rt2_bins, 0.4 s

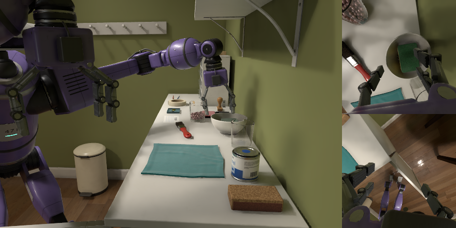R 614 27 215, 0 0 -100, 0 -100 0, 128. L 417 692 101, 9 13 -99, 72 68 16, 89. Camera 1061 -112 348, -74 62 -25, 65 76 -1

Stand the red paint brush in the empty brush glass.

0 128 128 128 128 128 128 0 93 65 123 109 137 166 139
